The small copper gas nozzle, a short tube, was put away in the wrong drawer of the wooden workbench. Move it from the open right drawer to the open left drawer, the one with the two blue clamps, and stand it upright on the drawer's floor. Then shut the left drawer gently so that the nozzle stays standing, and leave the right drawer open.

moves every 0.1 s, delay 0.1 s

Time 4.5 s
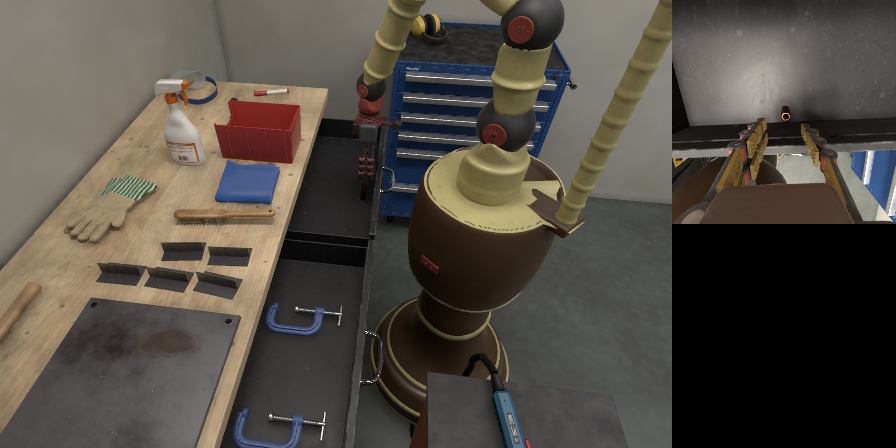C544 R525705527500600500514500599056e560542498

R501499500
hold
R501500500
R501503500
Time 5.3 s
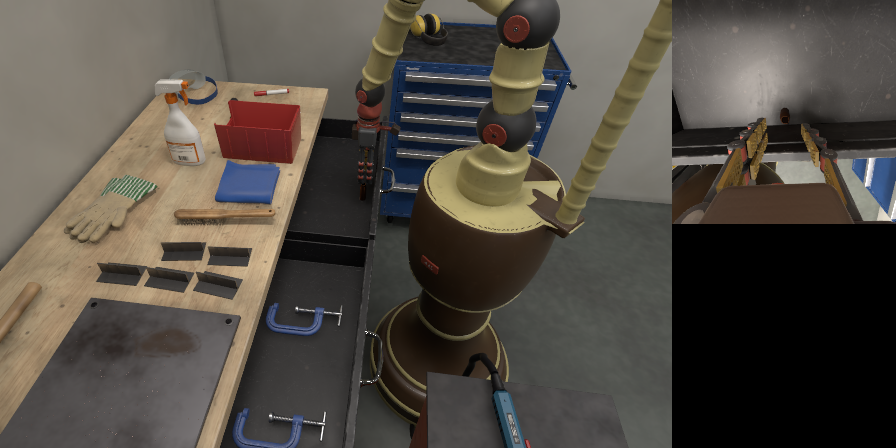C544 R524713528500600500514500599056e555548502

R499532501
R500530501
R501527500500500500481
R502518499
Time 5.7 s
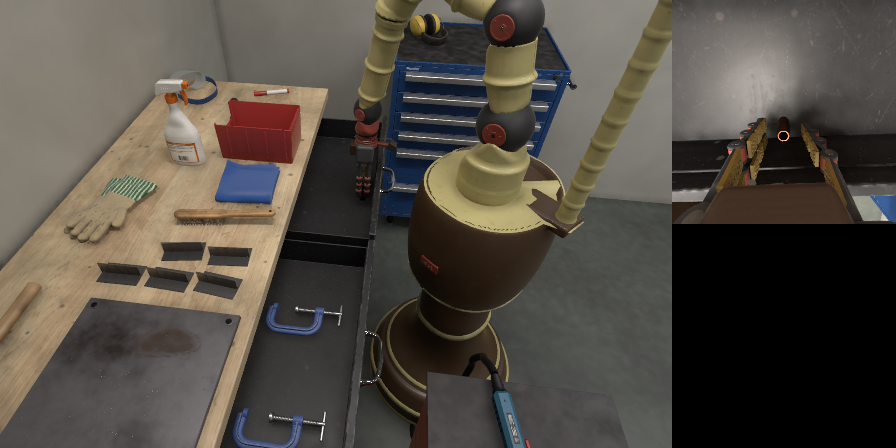C544 R523727529501600500513500599056e547558509

R501510499
R502504499
hold
R501498501500500501500
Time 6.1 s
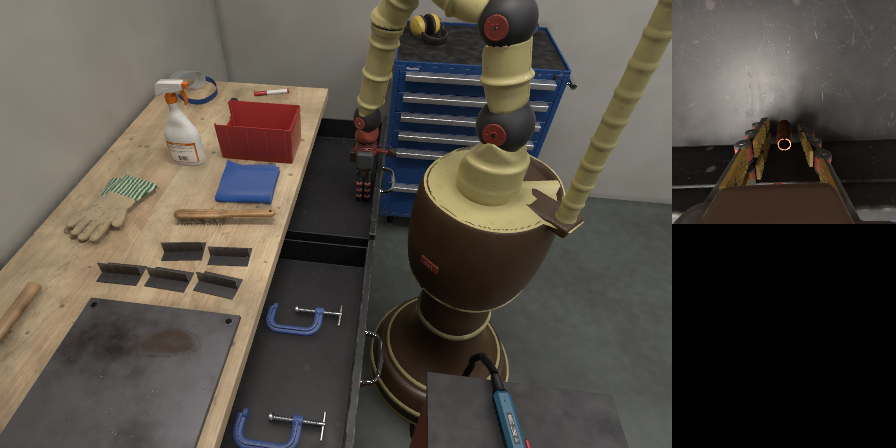C544 R524731528500600500513500599037e545561510

R501498501500500501463
R501498500
hold
hold
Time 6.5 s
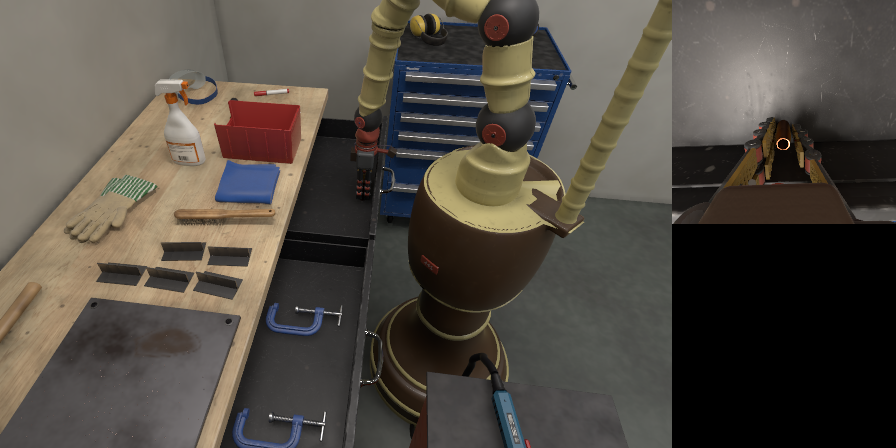C544 R524730529500600500513500599022e546561510

hold
hold
hold
hold
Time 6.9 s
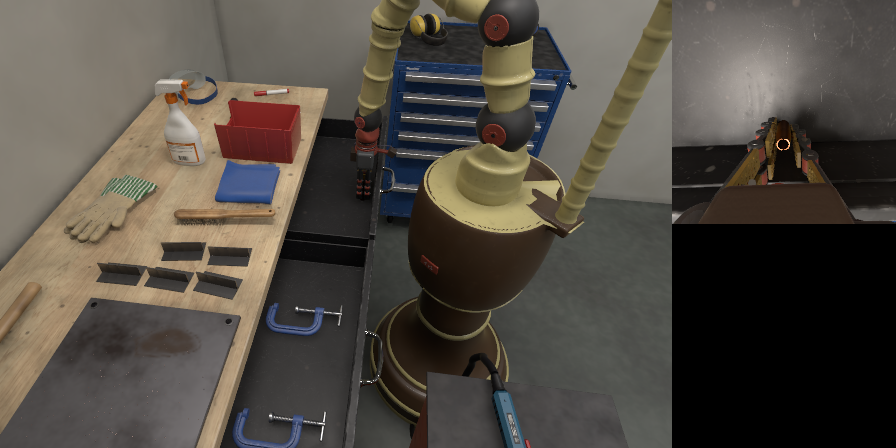C544 R524730529500600500513500599021e546561510

R501497500
R501493500
R501486500
R501477500
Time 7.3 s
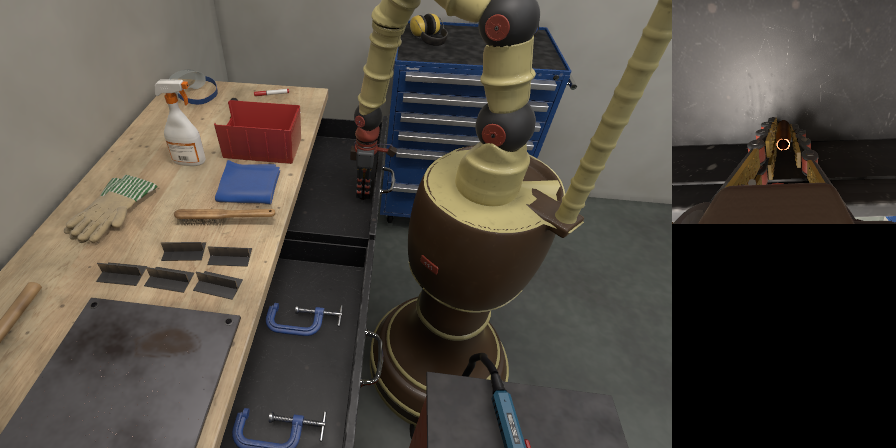C544 R524728529500600500513500599021e547558509

R501472499
R501476499
R501484500
R501492501
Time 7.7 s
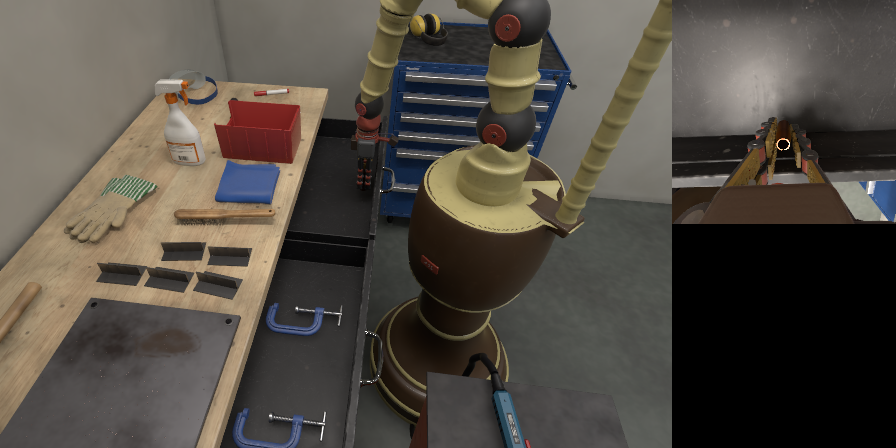C544 R524718528499600500513500599021e552551505

hold
hold
hold
R501496494
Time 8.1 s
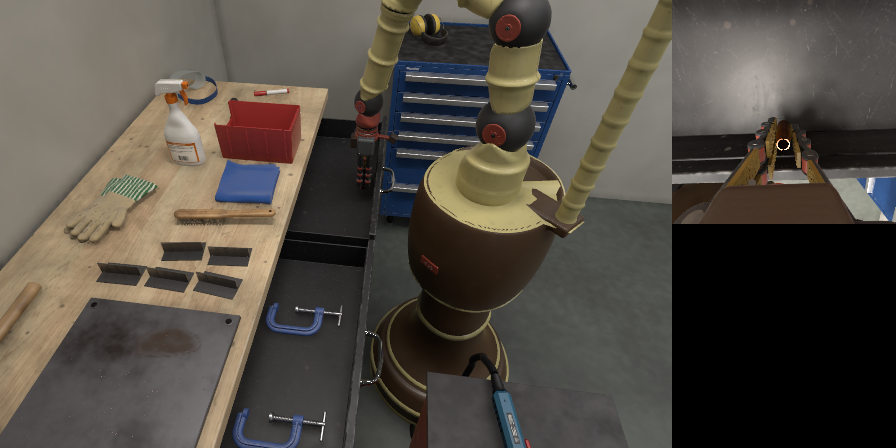C544 R523718529500600500513500599021e552551505

R500493489
R497487480
R495482471
R493478462
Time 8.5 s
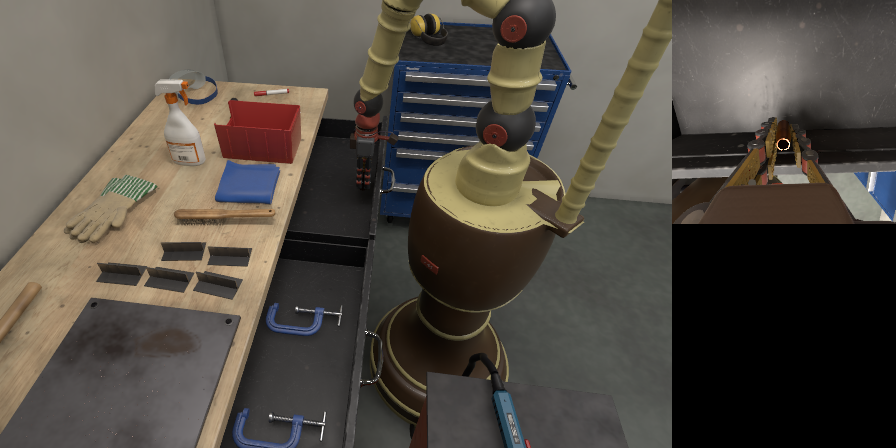C544 R522713521500600501513499599021e554547498

R492477455
R491478450
R491481449
R492486454498496500500
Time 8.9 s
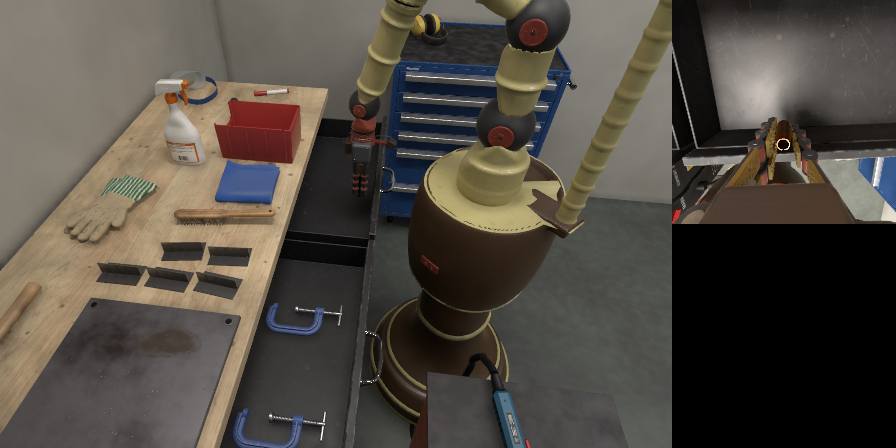C544 R518705500500600502513498599021e557540483

R493490459498491500500
R494493464498486500500
R494494466499483500500
R494496463499481500500
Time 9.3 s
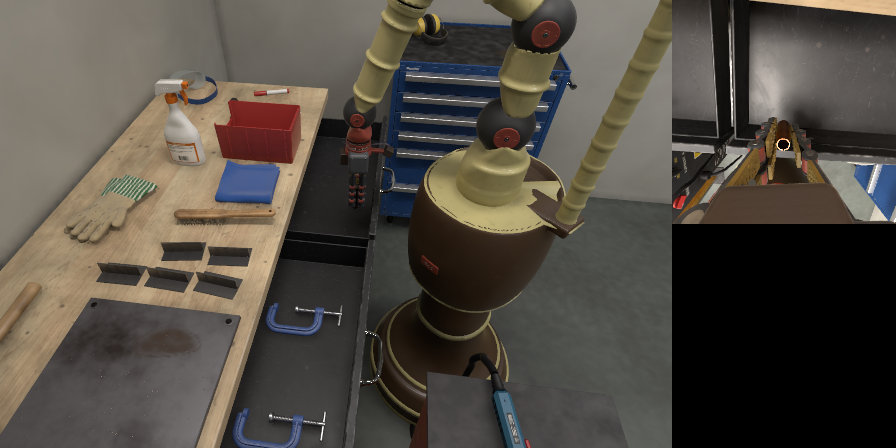C544 R514702484500600501495499600021e558538474

R493498458499481500500
R492499454499481500500
R491499452498481500500
R491498452498481500500
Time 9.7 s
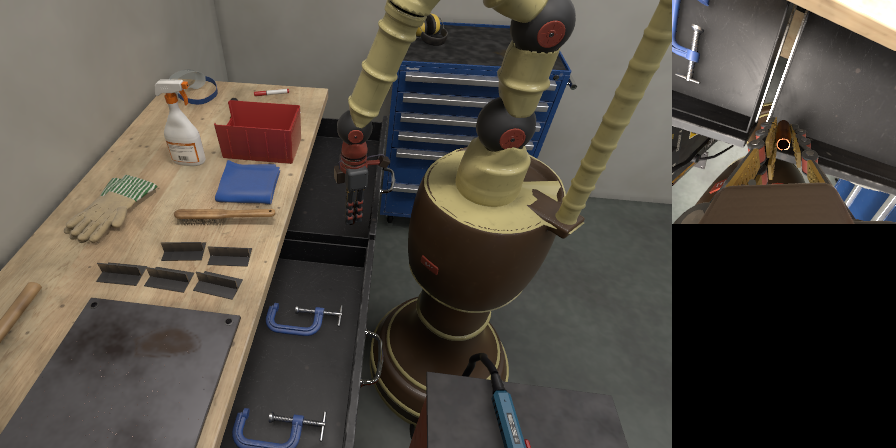C544 R510701464500600501467499594021e556538465

R492498452498481500500
R491498452498481501500
R491499452499481500500
R491499452499481500500
